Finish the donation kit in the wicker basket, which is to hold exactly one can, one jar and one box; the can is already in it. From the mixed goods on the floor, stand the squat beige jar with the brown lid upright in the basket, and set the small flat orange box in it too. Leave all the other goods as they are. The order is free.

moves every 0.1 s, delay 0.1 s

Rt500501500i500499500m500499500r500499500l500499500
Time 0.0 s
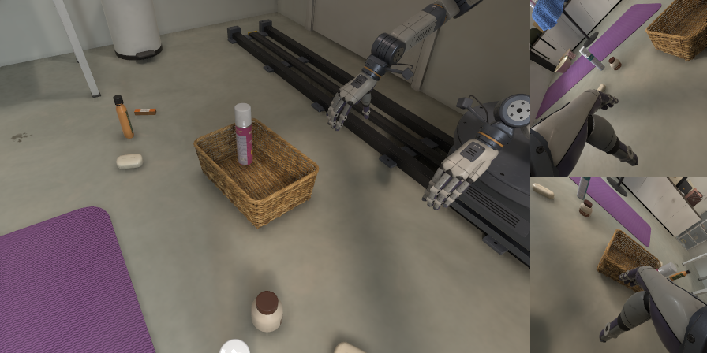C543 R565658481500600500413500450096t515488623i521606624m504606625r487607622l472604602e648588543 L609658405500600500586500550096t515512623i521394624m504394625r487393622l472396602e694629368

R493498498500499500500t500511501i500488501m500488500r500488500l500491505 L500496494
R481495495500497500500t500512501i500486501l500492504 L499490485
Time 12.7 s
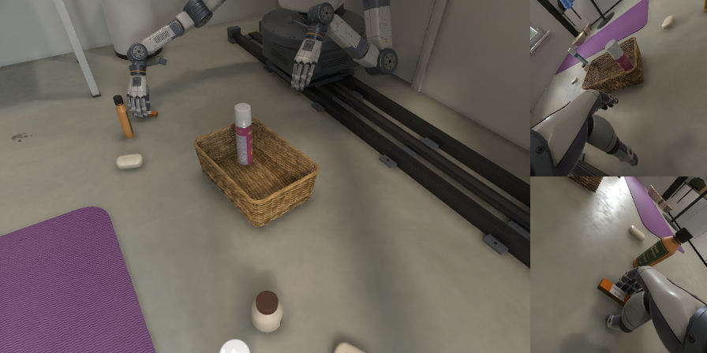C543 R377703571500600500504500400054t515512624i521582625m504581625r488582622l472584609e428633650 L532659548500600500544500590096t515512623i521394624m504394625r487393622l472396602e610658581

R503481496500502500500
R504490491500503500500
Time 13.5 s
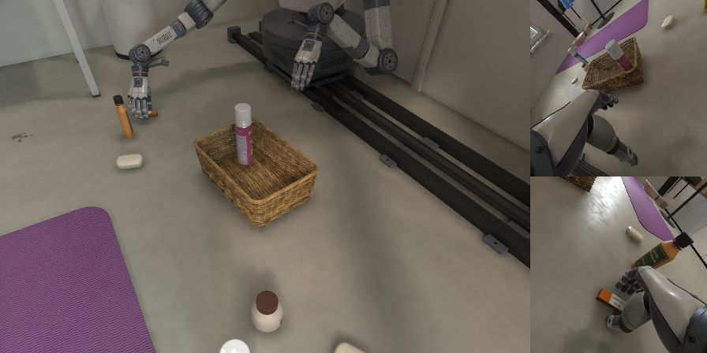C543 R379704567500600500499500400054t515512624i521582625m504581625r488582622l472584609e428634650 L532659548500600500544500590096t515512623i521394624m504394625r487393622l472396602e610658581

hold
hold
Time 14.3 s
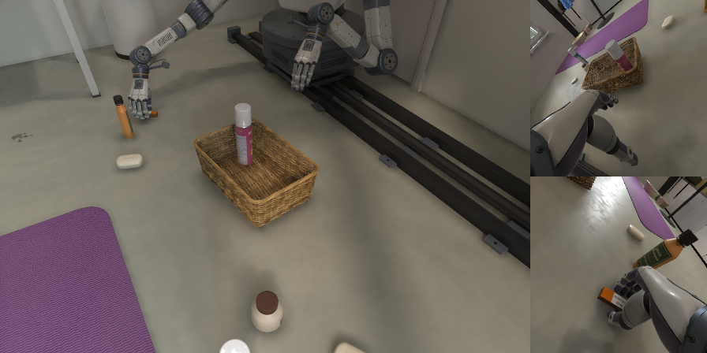C543 R379705566500600500499500400034t515522624i521571625m504571625r488572622l472573609e429635649 L532659548500600500544500590096t515512623i521394624m504394625r487393622l472396602e610658581

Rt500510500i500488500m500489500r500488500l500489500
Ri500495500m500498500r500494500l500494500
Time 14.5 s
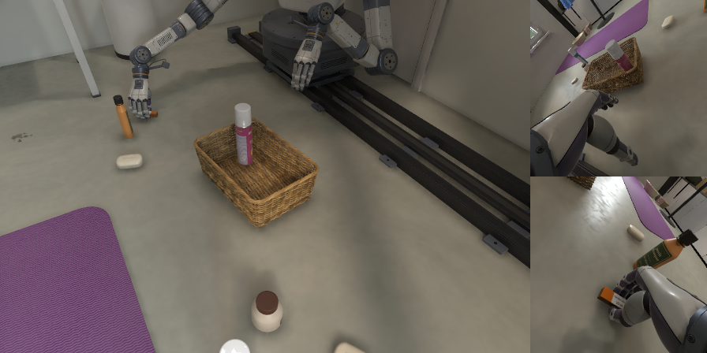C543 R379705566500600500499500400021t515528625i521564625m504564625r488565622l472566609e429635649 L532659548500600500544500590096t515512623i521394624m504394625r487393622l472396602e610658581

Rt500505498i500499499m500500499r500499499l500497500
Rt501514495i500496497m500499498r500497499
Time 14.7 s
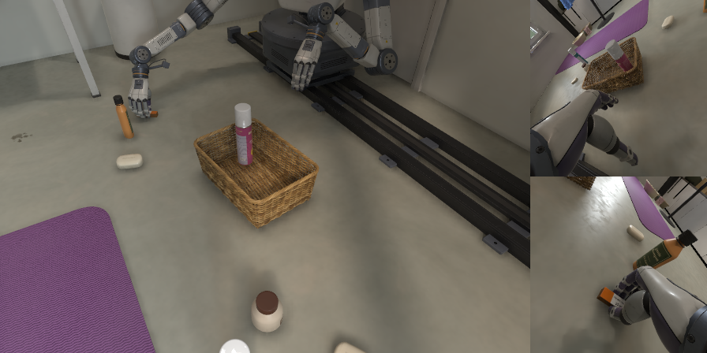C543 R379705566500600500499500400018t515528626i521561626m504561626r487560623l472560609e429635649 L532658548500600500544500590096t515512623i521394624m504394625r487393622l472396602e610658581

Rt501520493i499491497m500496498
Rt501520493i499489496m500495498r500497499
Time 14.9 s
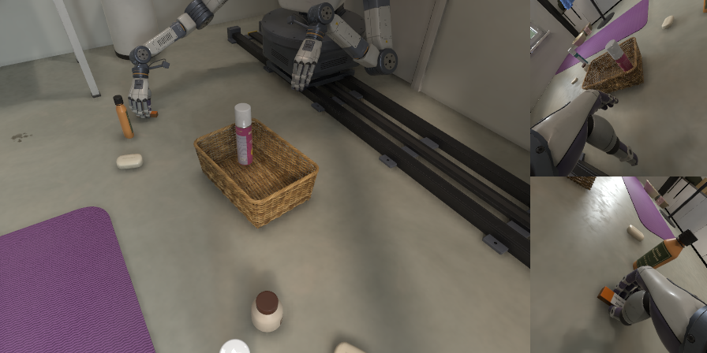C543 R379705567500600500499500400018t516529625i521562625m504562625r487561622l472559609e429635649 L532659548500600500544500590096t515512623i521394624m504394625r487393622l472396602e610658581

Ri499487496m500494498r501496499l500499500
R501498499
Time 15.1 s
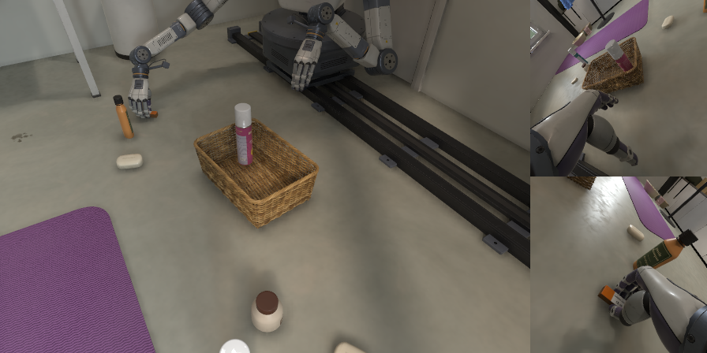C543 R379705567500600500499500400017t516531624i521563626m504562625r487560622l472559609e429635649 L532659548500600500544500590096t515512623i521394624m504394625r487393622l472396602e610658581

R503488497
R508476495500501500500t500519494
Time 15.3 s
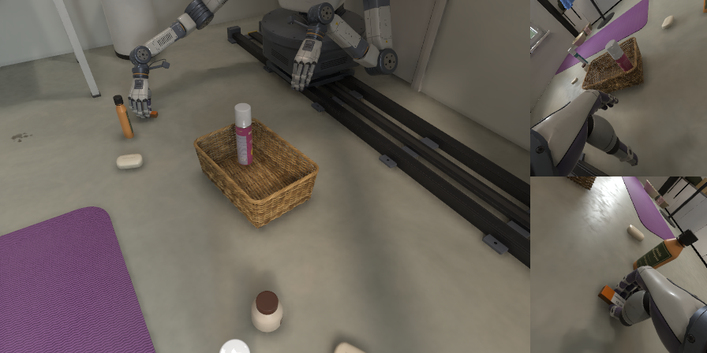C543 R379705566500600500499500400017t516530624i520563625m504561625r487560622l472558609e429635649 L532659548500600500544500590096t515512623i521394624m504394625r487393622l472396602e610658581

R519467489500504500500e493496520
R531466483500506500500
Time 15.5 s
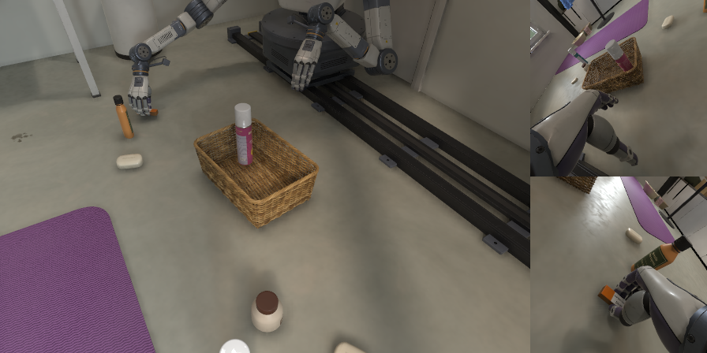C543 R381700565500600500498500400017t516530624i520562625m504561625r488559622l472558609e428634652 L532659548500600500544500590096t515512623i521394624m504394625r487393622l472396602e610658581

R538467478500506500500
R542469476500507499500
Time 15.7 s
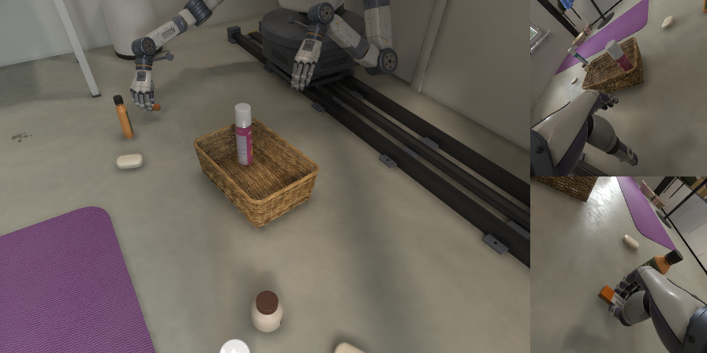C543 R387693562499600500494500400017t516530624i520562625m504561625r488559622l472558609e427634656 L532658548500600500544500590096t515512623i521394624m504394625r487393622l472396602e610657581

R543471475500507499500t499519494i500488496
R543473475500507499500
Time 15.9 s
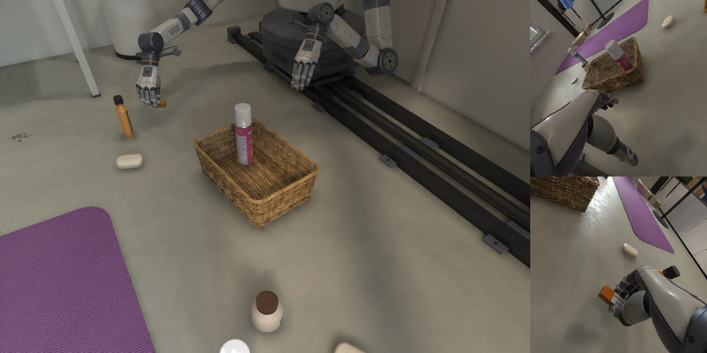C543 R395686557499600500489500401017t516530624i520562625m504561625r488559622l472558609e427634657 L532659548500600500544500590096t515512623i521394624m504394625r487393622l472396602e610657581

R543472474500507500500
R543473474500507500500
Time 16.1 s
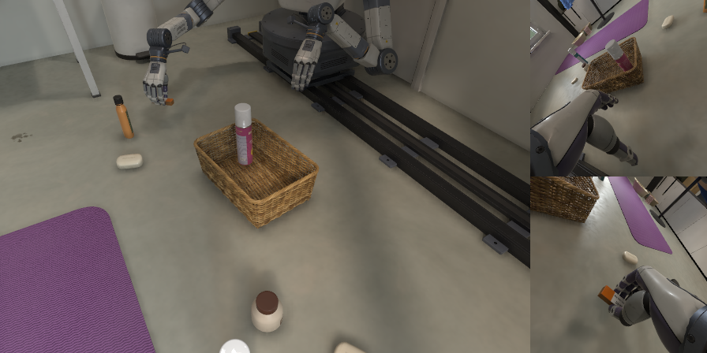C543 R404681552500600500484500401017t516530624i521562625m504561625r488559622l472558609e428635655 L532659548500600500544500590096t515512623i521394624m504394625r487393622l472396602e610657581

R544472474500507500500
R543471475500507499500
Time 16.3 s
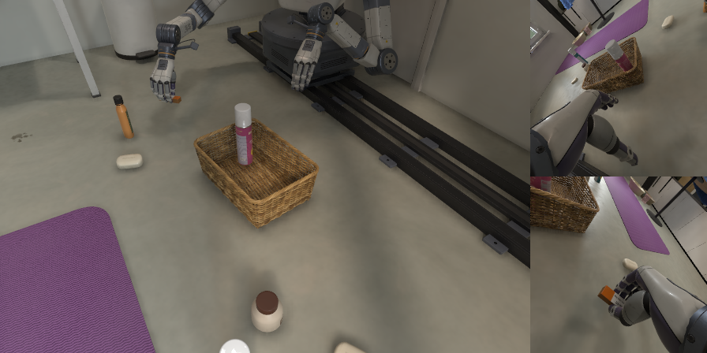C543 R413675547499600500479500402017t516530624i521562625m504561625r488559622l472558609e429636652 L532659548500600500544500590096t515512623i521394624m504394625r487393622l472396602e610657581

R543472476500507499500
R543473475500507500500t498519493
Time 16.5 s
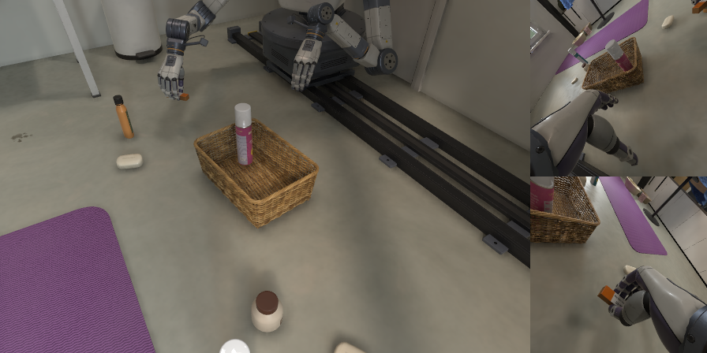C543 R422669542500600500474500403017t516530624i521562625m504561625r488559622l472558609e431637646 L532659548500600500544500590096t515512623i521394624m504394625r487393622l472396602e610657581

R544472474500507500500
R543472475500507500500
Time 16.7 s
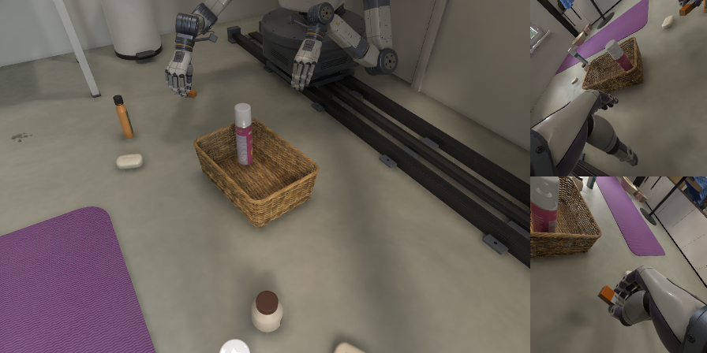C543 R431663537500600500469500405017t516530624i521562625m504561625r488559622l472558609e434638640 L532659548500600500544500590096t515512623i521394624m504394625r487393622l472396602e610657581

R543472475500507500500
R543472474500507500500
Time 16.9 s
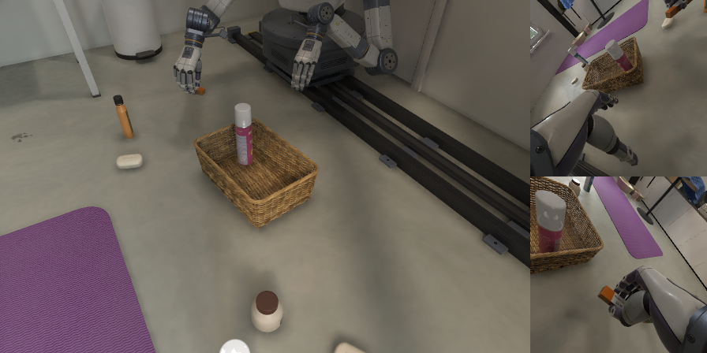C543 R440658531500600500464500407017t516530624i521562625m504561625r488560622l472558609e438637632 L532659548500600500544500590096t515512623i521394624m504394625r487393622l472396602e610657581

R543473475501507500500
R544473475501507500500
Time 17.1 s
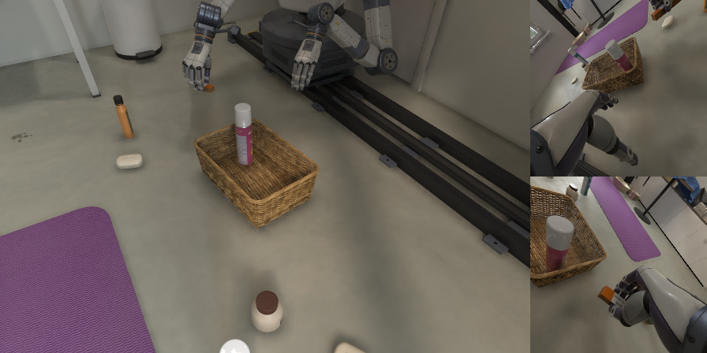C543 R449652526500600500459500409017t516530624i521562625m504561625r488560622l472558609e443636624 L532659548500600500544500590096t515512623i521394624m504394625r487393622l472396602e610657581

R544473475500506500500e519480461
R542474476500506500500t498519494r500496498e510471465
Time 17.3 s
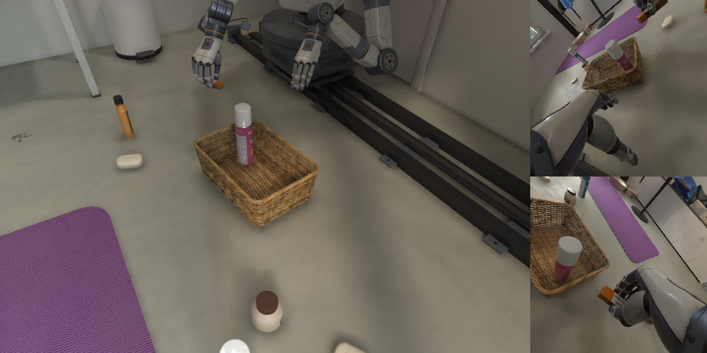C543 R459646521500600500455500411017t515530624i521562625m504561625r488560622l472558609e448634615 L532659548500600500544500590096t515512623i521394624m504394625r487393622l472396602e610657581

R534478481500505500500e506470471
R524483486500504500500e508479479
